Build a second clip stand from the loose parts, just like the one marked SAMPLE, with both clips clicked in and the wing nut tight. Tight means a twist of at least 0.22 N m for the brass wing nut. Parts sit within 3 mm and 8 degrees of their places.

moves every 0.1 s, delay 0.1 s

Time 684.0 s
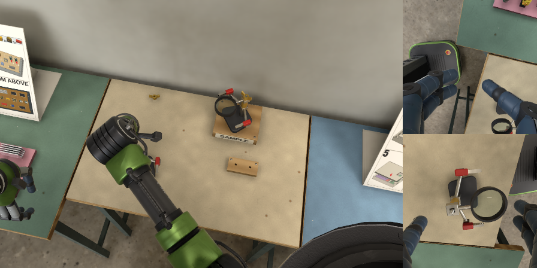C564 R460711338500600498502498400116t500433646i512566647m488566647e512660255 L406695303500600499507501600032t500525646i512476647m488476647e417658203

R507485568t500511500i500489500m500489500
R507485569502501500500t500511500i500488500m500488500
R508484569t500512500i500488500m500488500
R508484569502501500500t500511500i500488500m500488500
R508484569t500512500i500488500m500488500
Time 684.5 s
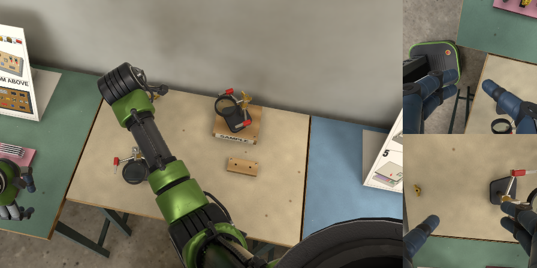C564 R463705370500600499501499400078t500452646i512547647m488547647e504653276 L406695303500600498507502600032t500525646i512476647m488476647e417658203

R507485568502500500500t500512500i500488500m500488500
R506486563t500512500i500488500m500488500
R506487555502500500500t500512500i500488500m500488500
R504490536t500503500i500498500m500498500
Rt500507498i500495499m500495499
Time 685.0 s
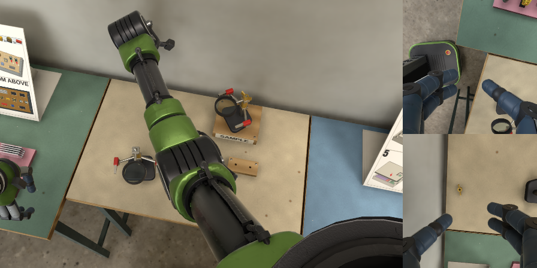C564 R466699399500600500501500400043t500469646i512529647m488530647e499636301 L406695303500600498507502600032t500525646i512476647m488476647e417658203

R501498502t500502500i500499500m500499500
Rt500506499i500495499m500495499
Rt500501500i500498500m500498500
Rt500502500i500498500m500498500
R501503500t500499501e500502501 L500503500e500504501
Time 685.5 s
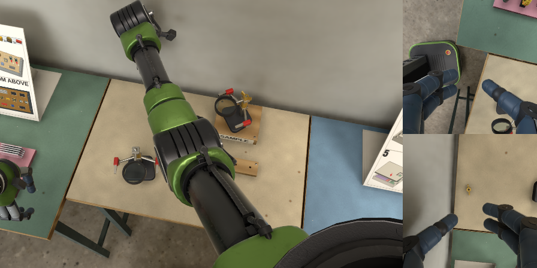C564 R467697403500600501501501400033t500475645i512525646m488525646e498633304 L406695303500600499507501600032t500525646i512476647m488476647e417658203

R501509500t500503500i500498500m500498500e500508501 L500509499e500510501
R501516499t500499500i500500501m500499500e500516501 L500517499e500518501
R500523498t500499500e500521501 L501524499e500523501
R500529498e499523502 L501530499e500525500
R500530499e499523502 L501530499e500525500
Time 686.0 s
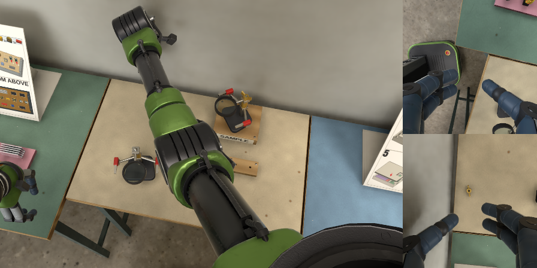C564 R467703403500600501501501400031t500476645i512524647m488524646e498637305 L406700303500600498507502600032t500525646i512476647m488476647e417663203

R501527499i500500499e500523502 L500528499e500525500
R501523499e500523501 L500523499e500525501
R501523499e500524501 L500523499e500525501
R501524499e500524501 L501523499e500526501
R500524499e500524501 L501525499e500526501
